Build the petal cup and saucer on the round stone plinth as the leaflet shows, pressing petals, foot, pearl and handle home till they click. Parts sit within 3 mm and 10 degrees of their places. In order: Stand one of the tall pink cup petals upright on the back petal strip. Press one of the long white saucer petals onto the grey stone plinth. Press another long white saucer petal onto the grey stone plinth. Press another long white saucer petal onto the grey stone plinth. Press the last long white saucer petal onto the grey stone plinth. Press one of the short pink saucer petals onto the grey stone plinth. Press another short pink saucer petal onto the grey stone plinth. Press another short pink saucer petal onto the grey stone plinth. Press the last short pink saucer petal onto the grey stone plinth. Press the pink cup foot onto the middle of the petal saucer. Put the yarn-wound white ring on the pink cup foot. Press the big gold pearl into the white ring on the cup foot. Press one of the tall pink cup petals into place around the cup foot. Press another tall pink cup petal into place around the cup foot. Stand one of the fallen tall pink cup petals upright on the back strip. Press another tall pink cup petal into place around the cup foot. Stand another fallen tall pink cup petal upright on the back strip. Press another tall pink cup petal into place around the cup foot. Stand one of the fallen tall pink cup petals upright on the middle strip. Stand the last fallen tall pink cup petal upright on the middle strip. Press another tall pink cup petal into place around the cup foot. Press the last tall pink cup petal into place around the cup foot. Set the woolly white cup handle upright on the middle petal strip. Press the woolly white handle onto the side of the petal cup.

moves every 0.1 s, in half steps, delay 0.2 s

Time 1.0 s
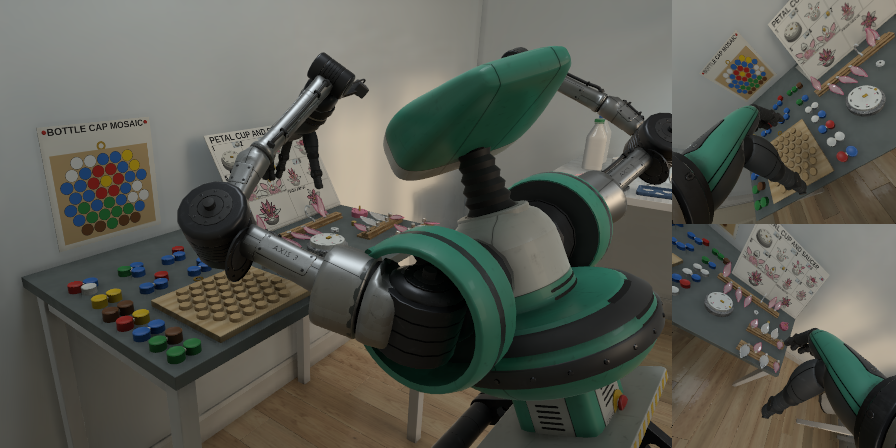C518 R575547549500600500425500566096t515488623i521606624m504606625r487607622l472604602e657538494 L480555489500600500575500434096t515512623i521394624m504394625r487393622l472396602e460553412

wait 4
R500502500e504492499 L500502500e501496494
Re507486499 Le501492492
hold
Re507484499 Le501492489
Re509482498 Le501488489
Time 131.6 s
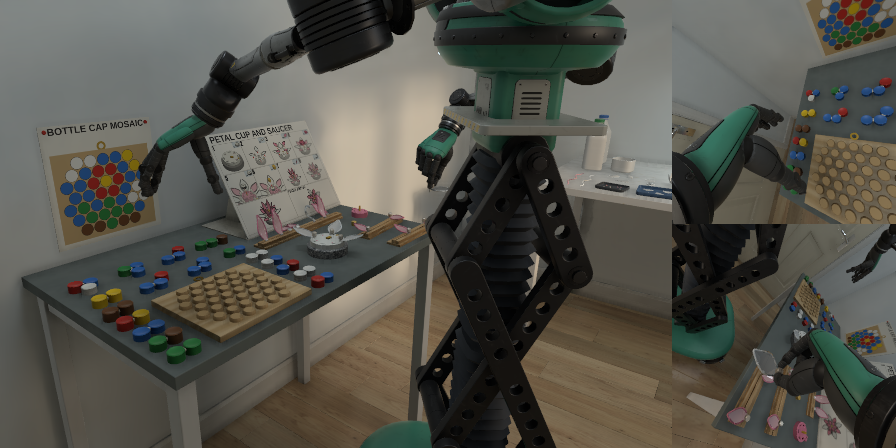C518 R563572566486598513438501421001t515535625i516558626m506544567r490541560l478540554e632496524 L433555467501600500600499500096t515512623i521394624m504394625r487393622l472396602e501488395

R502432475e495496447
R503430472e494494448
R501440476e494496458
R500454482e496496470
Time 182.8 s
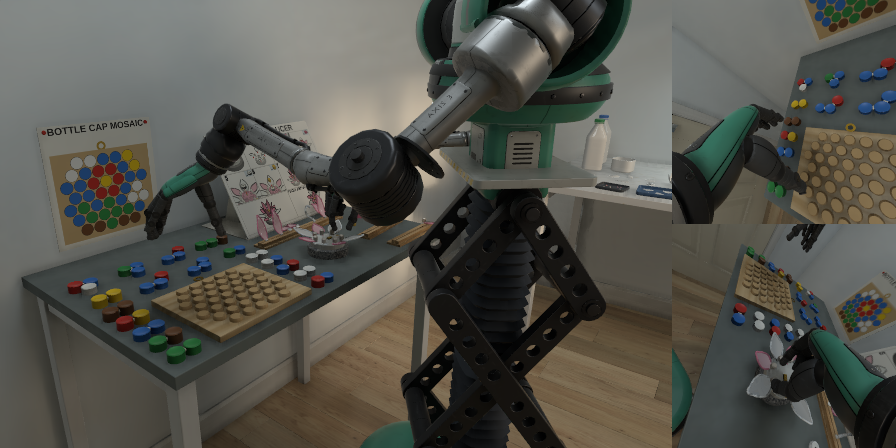C518 R507594543490599497414490450011t515528624i515564625m506543574r490542565l478539559e613532552 L433575467501600500600499500096t515512623i521394624m504394625r487393622l472396602e513533403

R587488574508478504500e544460472
R589492577508476504500e535484445
R592496577507474505500e525492448
R594500576507474505500e520484473
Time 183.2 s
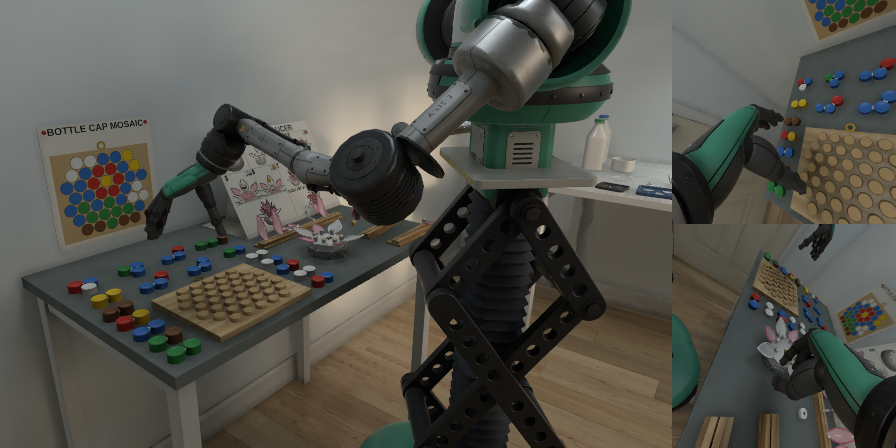C518 R524591558488599500423491437009t515529624i515564625m506543574r490541566l478539559e622523548 L433575467501600500600499500096t515512623i521394624m504394625r487393622l472396602e513533403

R595502577507474505500
R595508577507474505500
R592510577507474505500
R584512571507478505500e498498507
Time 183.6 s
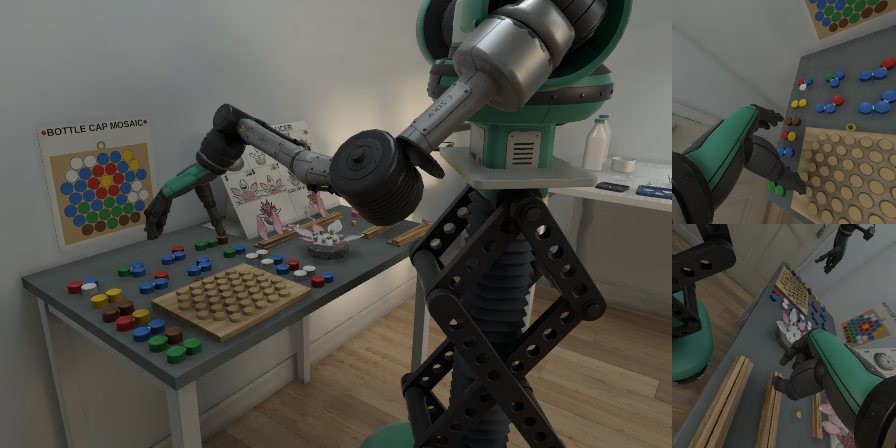C518 R543591573482598502436490424009t515529624i515564625m506543574r490541566l478539559e626519545 L433575467501600500600499500096t515512623i521394624m504394625r487393622l472396602e513533402

R575514563505482503500e491514502
R562516550504486502500e491514505
R549518540503488500500
R534518529
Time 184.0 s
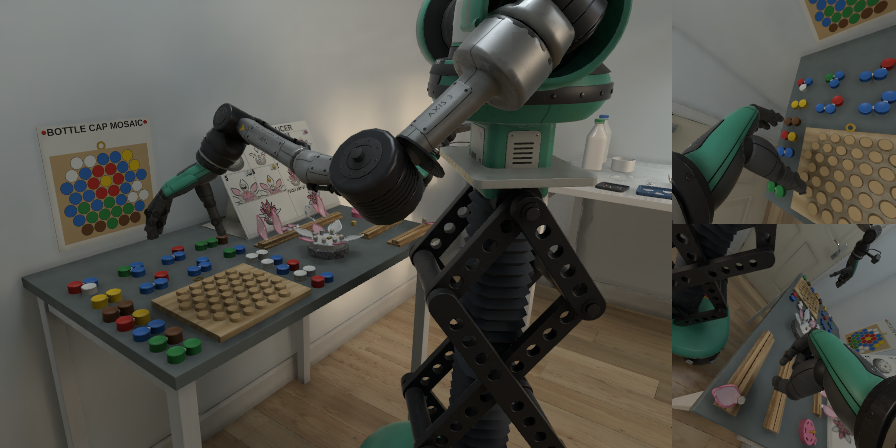C518 R558594586478597503447491415009t515529624i515564625m506543574r490541566l478539559e625519546 L433575467501600500600499500096t515512623i521394624m504394625r487393622l472396602e513533402

R522520518500496500500e488516502
R512516508e488522492
R503508503e490520490
R500504500
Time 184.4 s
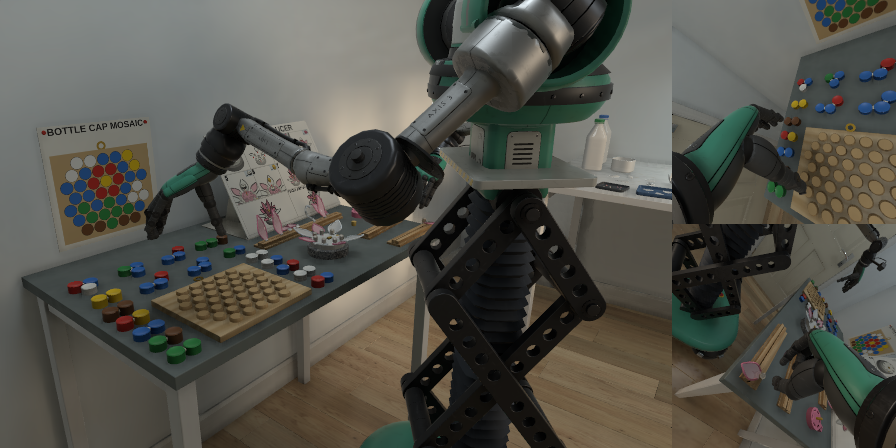C518 R563597591477597503451490414009t515529624i515564625m506543574r490541566l478539559e623522547 L433575467501600500600499500096t515512623i521394624m504394625r487393622l472396602e513533402

hold
hold
hold
R500508500503500500500
